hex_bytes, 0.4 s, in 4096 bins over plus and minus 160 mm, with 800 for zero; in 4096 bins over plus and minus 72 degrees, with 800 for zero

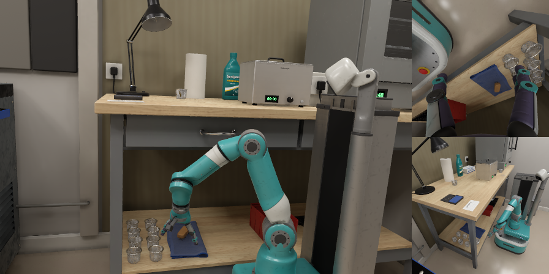R -66 544 1062, -2 96 29, -94 -12 33, 106, tips 0 -64 122, 10 63 123, -10 62 123. Camera 976, 1 16 99, 100 -5 0

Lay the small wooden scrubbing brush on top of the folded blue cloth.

done
